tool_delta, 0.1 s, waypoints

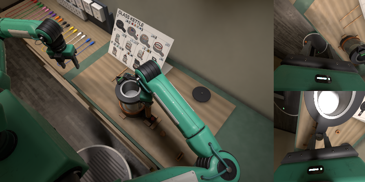R 12 700 364, 1 100 -1, 22 1 97, 27. L -358 643 534, 1 100 -1, 100 -1 -9, 59. Base. Camera 916, -5 86 51, 100 6 0

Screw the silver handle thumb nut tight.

R501500500500500509496 L500500500501501499500 B500500500
